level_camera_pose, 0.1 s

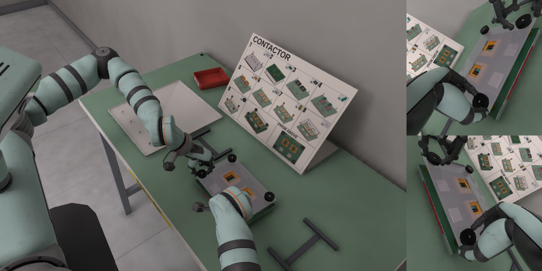R 89 729 439, 0 100 0, 48 0 88, 21, tips 13 16 104, 13 63 105, 5 36 62. L -4 729 582, 0 100 -1, -98 0 -20, 13, tips 12 -21 104, 13 -56 105, 6 -38 53. Base. Camera 1647, 0 70 71, 100 0 0
R522682360500600500548500588021t500500500i500500500m500500500 L499682396500600499402500480013t500500500i500500500m500500500 B500500500

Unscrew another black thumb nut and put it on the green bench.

L499682396501600500406501467000t501493498i501507498
